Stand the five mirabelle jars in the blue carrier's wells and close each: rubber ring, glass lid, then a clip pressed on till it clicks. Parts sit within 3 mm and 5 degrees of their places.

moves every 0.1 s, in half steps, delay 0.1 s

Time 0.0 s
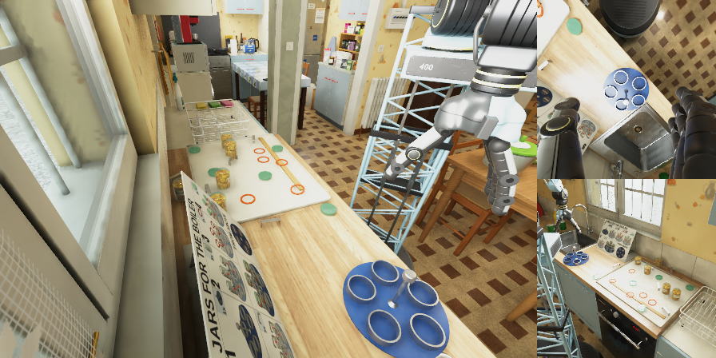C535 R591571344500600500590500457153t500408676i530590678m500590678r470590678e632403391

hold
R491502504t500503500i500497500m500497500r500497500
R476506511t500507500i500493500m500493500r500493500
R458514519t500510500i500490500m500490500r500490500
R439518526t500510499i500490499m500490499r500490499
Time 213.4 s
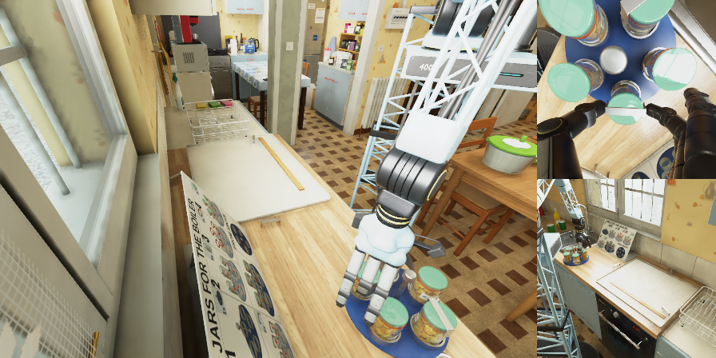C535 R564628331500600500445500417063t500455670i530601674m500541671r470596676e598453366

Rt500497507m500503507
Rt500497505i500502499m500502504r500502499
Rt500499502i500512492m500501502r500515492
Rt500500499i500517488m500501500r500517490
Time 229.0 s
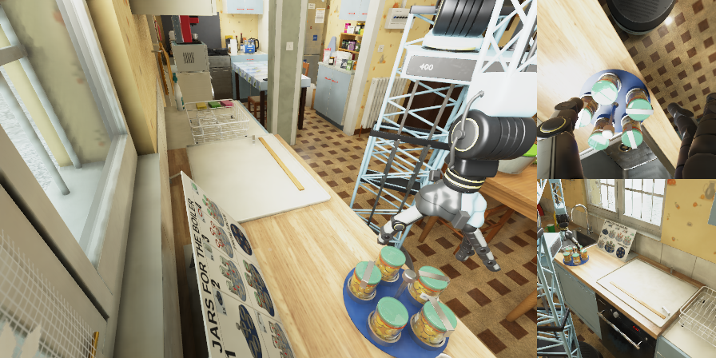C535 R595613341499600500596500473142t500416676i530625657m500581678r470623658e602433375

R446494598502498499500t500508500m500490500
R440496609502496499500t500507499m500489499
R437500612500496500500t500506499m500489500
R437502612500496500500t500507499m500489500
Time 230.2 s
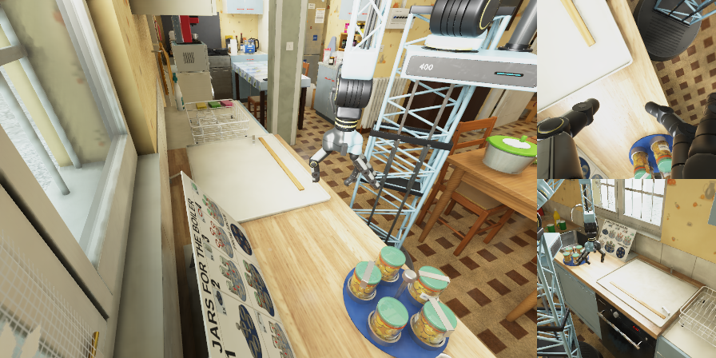C535 R557614411500600500599500484074t500443676i530625657m500541678r470623658e567428411

R439508607500494500500t500510500m500488500
R442508604501494502500t500510500m500488500
R446508598501494502500t500511500m500495500
R450506591500494500500t500512500m500495500
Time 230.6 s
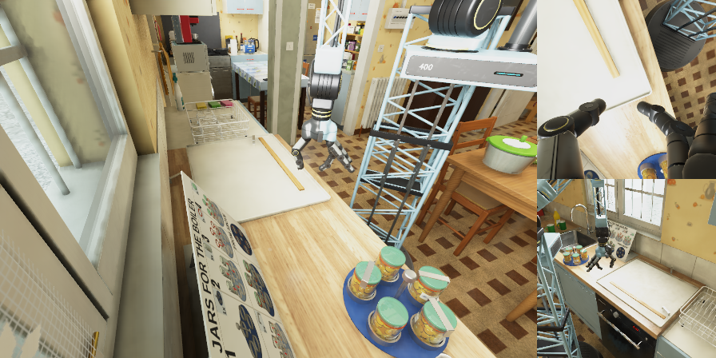C535 R545615434500600500599500489049t500454676i530625657m500527678r470623658e555430431

R450506589500496500500t500512500m500498500
R448506588500496500500t500512500
R451506586500494500500t500508500e477510614
R449506590501494502500t500505498i500498502m500490497r500500499
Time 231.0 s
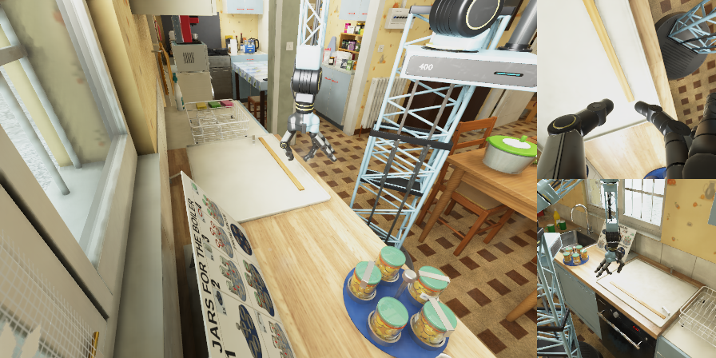C535 R534617453500600500600500493033t500468676i530625657m500524678r470623658e547432456

R446508598501494502500t500501500i500499500m500499500r500501499
R446510598500496500500t500503500m500501500r500502498e492520622
R449510594500496500500t500504499i500499500m500496499r500503497e499522617
R447508590500494500500t500512497i500499501m500484494r500499501e504524619
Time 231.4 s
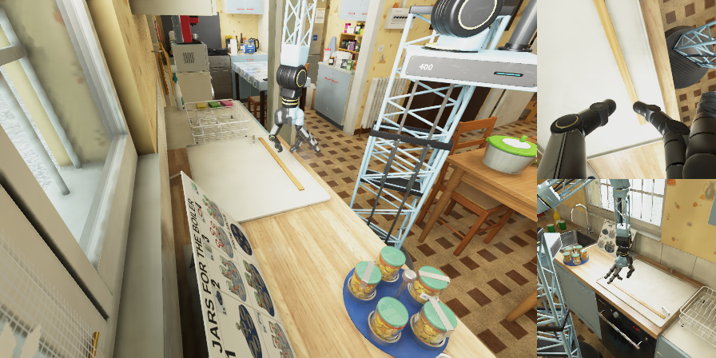C535 R524619473501600500600499497027t500471675i530620661m500522677r470621660e545435480

R448510592498494501500t500501501i500505495m500503501r500503497
R444512598498496501500t500500501i500503497r500505496
R441512606501496502500t500497502i500505496
R439512607501494502500
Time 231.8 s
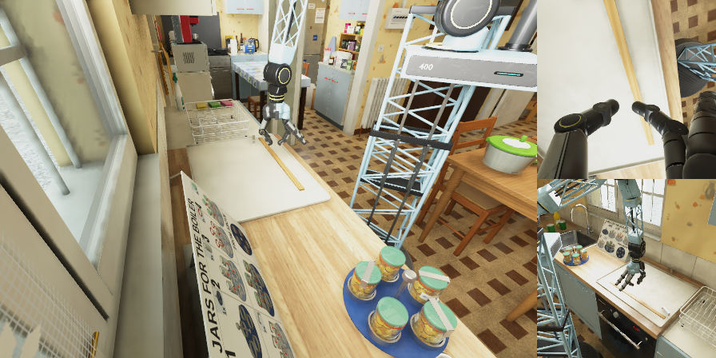C535 R512621494501600500600499501023t500475675i530618662m500521678r470622659e548442507

R439514607
R436516611499496503500i500505496
R436518611499496503500
R442520604
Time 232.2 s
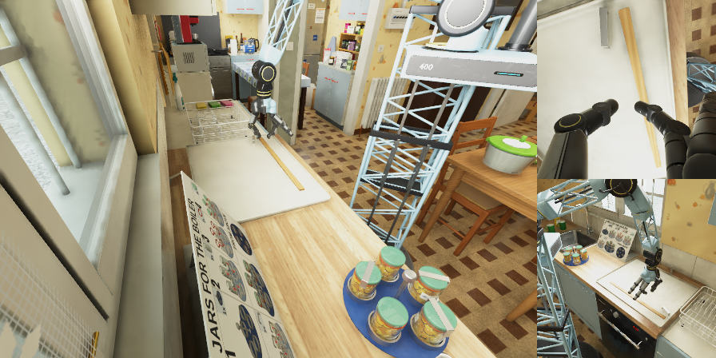C535 R499624518501600500600499505026t500474676i530623659m500524678r470625657e553452530

R448520592501498502500
R455522575
R471524551
R484520527
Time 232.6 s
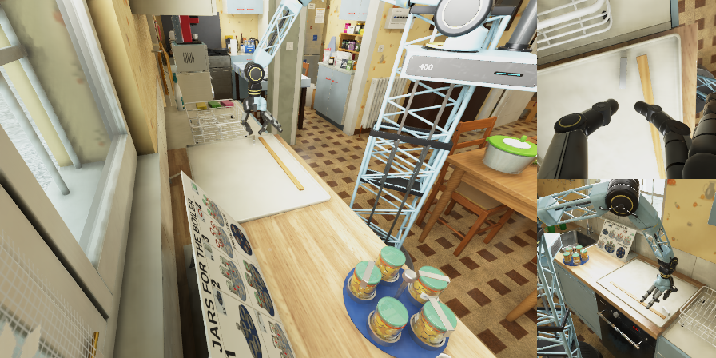C535 R489629537501600500600499506026t500474676i530625657m500524678r470625657e557465543

R493512510
R498506501
hold
hold
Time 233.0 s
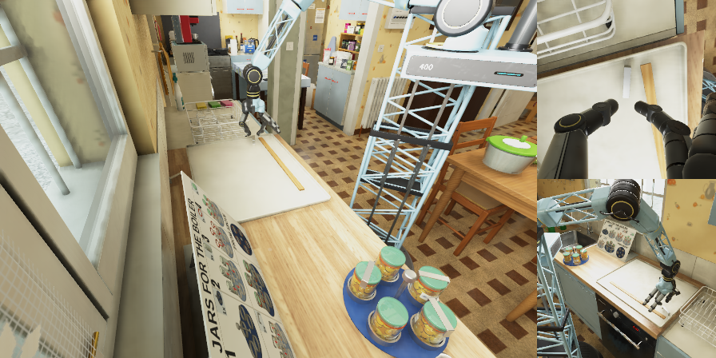C535 R488631539500600500600500506026t500474676i530625657m500524678r470625657e557469545

hold
R500518500
R501538502
R501546502
R500538500
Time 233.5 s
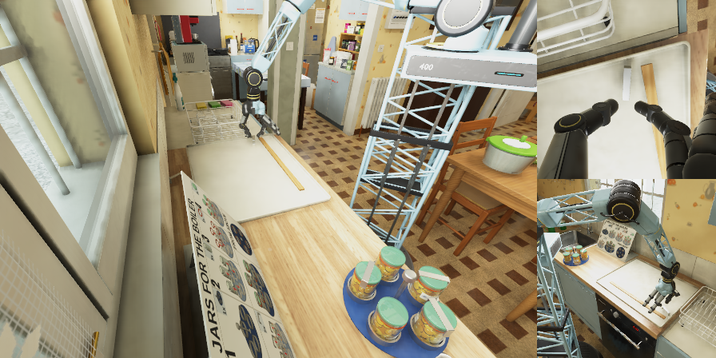C535 R488635539500600500600500506026t500474676i530625657m500524678r470625657e556472545

R500526500
R502518499
R500512500
hold
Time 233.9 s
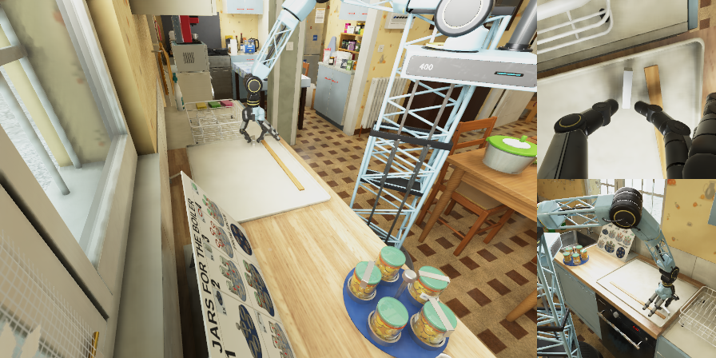C535 R488642539500600500600500506026t500474676i530625657m500524678r470625657e555478545

hold
Rt500502500m500498500
Rt500505500m500495500
Rt500505500m500495500
Rt500505500m500495500
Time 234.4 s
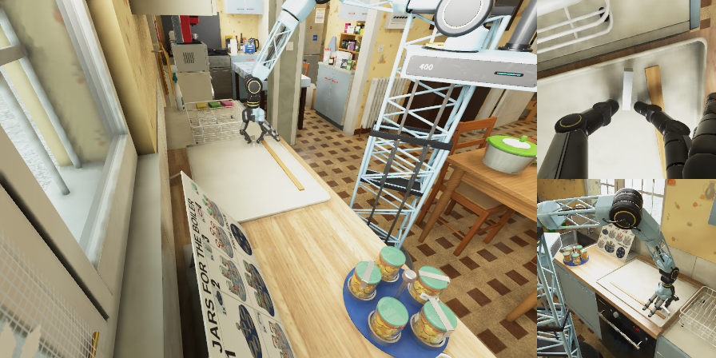C535 R488642539500600500600500506023t500476676i530625657m500522678r470625657e554478544

Rt500505500m500495500
Rt500502499i500499501m500497499r500499501
Rt500504499i500495504m500494498r500495504
Rt500504499i500493506m500494498r500493506
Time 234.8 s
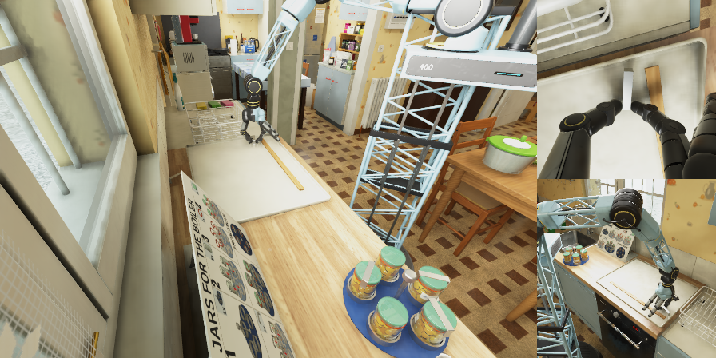C535 R488642539500600500600500506013t500481676i530625657m500517678r470625657e554478544

Rt500504499i500493506r500493506
R502496499i500492506r500492506
R502490499i500492506r500492506
R501482502
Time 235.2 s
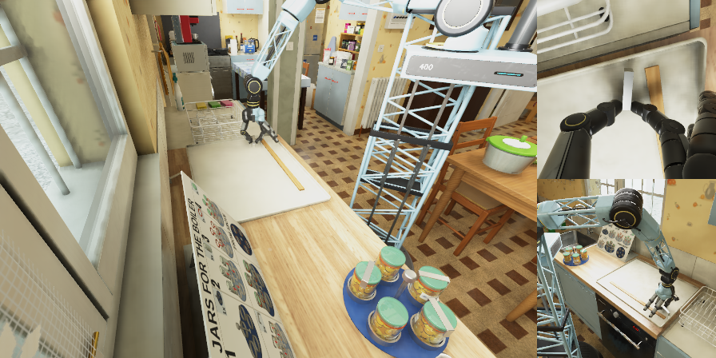C535 R488642539500600500600500506011t500482676i530617664m500516678r470617664e554478544

R500478500i500494504r500494504
R502476499
R503478497
R502484486i500497501r500497502
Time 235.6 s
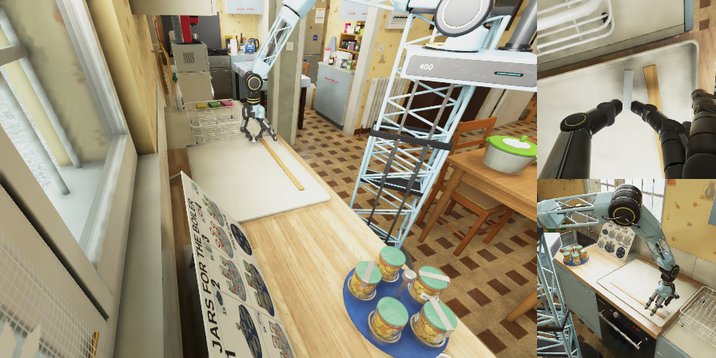C535 R488638539500600500600500506011t500482676i530609669m500516678r470609669e555474545

R503492472
R503498463
R503502468
R502512479
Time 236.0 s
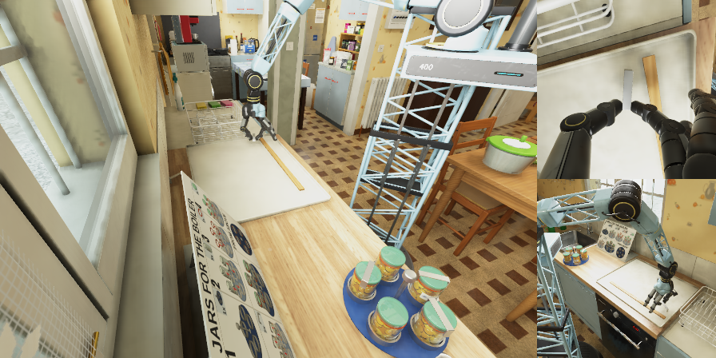C535 R488636534500600500600500506011t500482676i530606670m500516678r470607671e554471542

R501524493
R500528500
R500524500
R500514500i500499501
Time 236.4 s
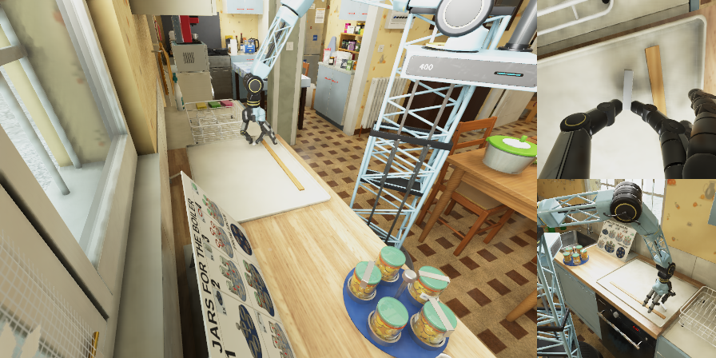C535 R488640532500600500600500506011t500482676i530606670m500516678r470606671e552474540

R502508499t500503499m500496499
Rt500501500i500499500m500499500
Rt500499500i500500499m500501500
R500500500i500501499
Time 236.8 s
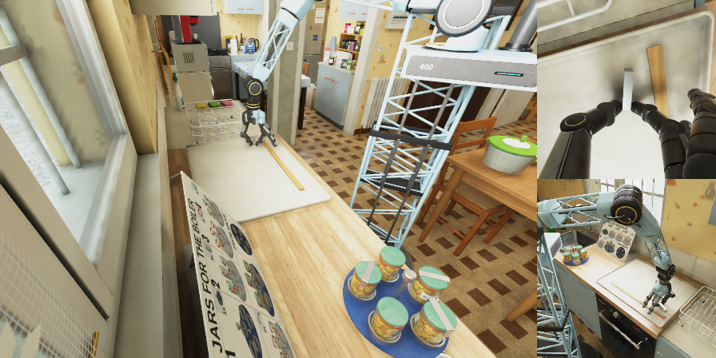C535 R488642532500600500600500506011t500482676i530605671m500516678r470606671e552476540

Rt500499500m500501500
Rt500498500
Rt500497500m500503500
Rt500495500i500506497m500505500r500506496
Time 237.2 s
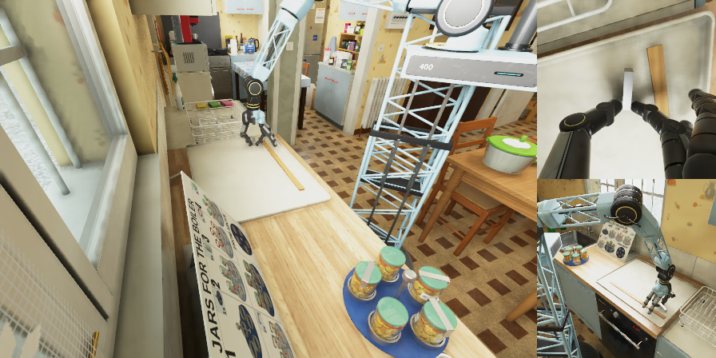C535 R488642532500600500600500506014t500480676i530606670m500517678r470606671e552476540

Ri500510494m500505500r500512492
Ri500511492r500514490
Rt500498500i500511491r500511491
Ri500509493r500507494
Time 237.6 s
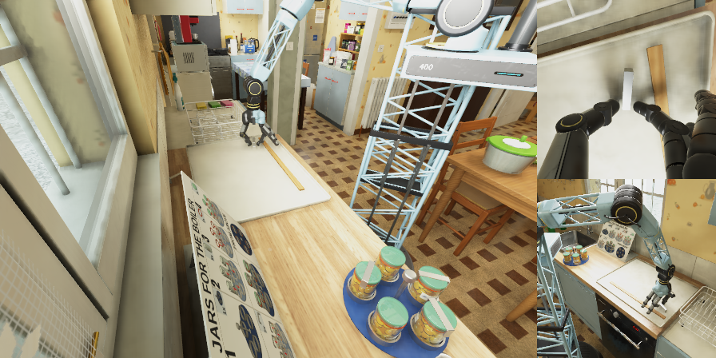C535 R488642532500600500600500506023t500476676i530615665m500522678r470617664e552476540

Ri500505496r500505496
Ri500503498
hold
hold
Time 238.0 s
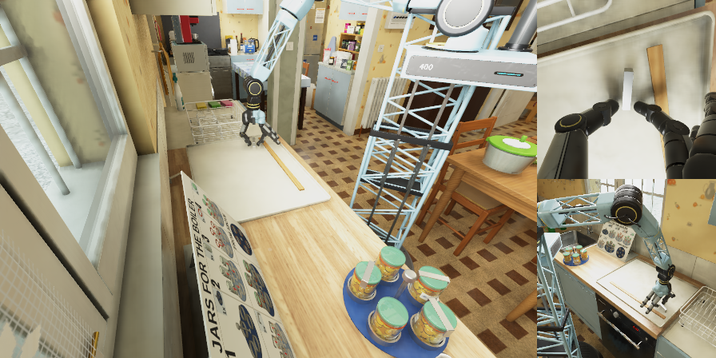C535 R488642532500600500600500506025t500475676i530623658m500523678r470623658e552476540

R502484499i500501500
R500464500
R498448505500504500500
R499444512500514500500t500499500m500502500
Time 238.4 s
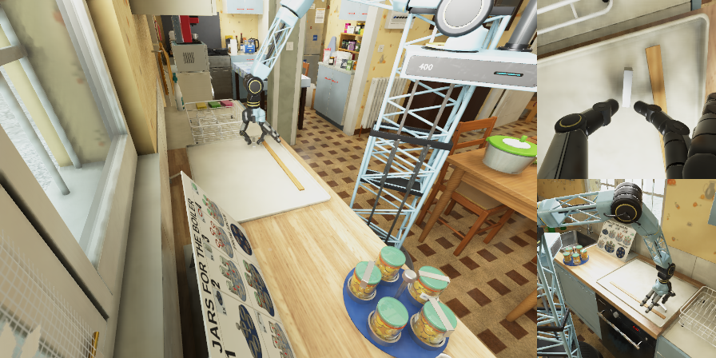C535 R488639532500600500600500506025t500475676i530625657m500523678r470625657e552473540

R501458513500536500500t500495500m500505500
R500478509500556500500t500492500m500508500
R499490507499568498500t500489500m500510500
R497492508499570498500t500488500m500511500
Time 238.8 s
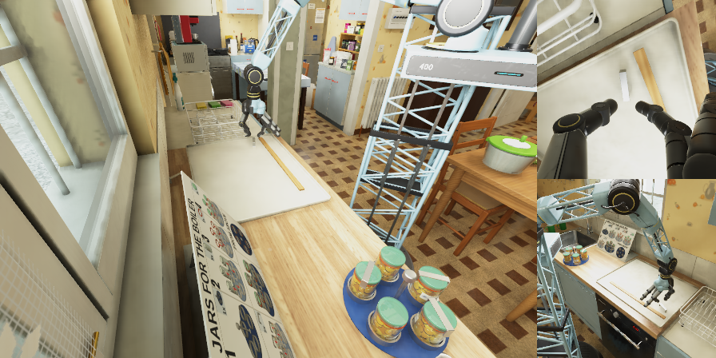C535 R488630534499600500598501481032t500471676i530624658m500527678r470625657e554465538

R500492509500568500500t500488500m500512500
R500492509500568500500t500488500m500512500
R499494507500568500500t500488500m500512500
R500496509502568499500
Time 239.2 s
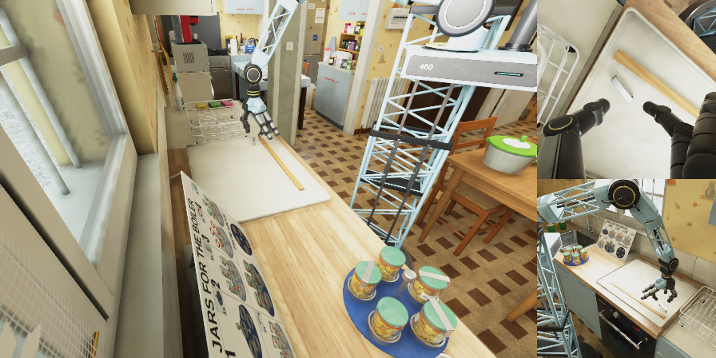C535 R488629536500600500576500434059t500458676i530624658m500540678r470625657e552462534

R500500509502568499500
R500502509500566500500
R499506507500560500500
R501510506500552500500
